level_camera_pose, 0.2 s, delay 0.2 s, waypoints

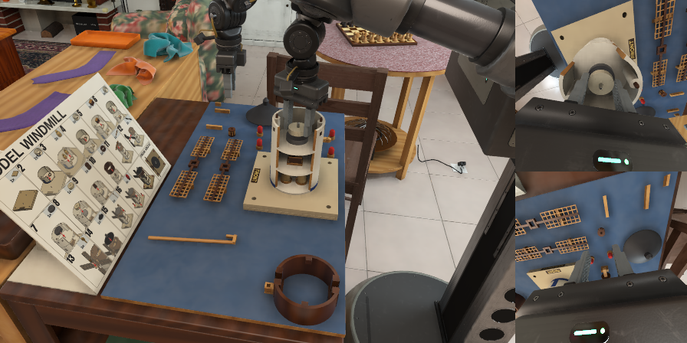R -72 498 1026, 0 100 0, 14 0 99, 40. L 97 472 784, 0 100 0, -78 0 63, 43. Base. Camera 661, 1 61 79, 100 -1 0
R482625506500600500514500599040 L524618446500600500422500563043 B500500500

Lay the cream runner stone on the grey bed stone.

R482624506499600500514500599040 L524619446500600500422500563033
